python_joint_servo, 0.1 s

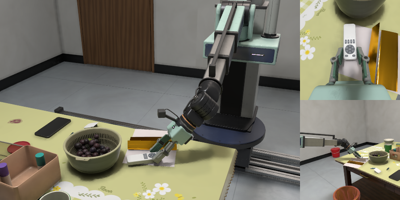R joints -3 76 161 130 -45 -59 -102, 867 -97 26, 39 -59 -71, -83 -55 0, 38. Torso joints 405. Camera 1691 247 637, -83 -36 -42, -39 92 -2
arm.servo_j([-0.052, 1.332, 0.161, 0.130, -0.792, -1.029, -1.785])
arm.gripper.move(0.038)
torso.move(0.405)

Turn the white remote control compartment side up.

arm.servo_j([-0.060, 1.379, 0.154, 0.124, -0.778, -1.065, -1.793])
arm.gripper.move(0.037)
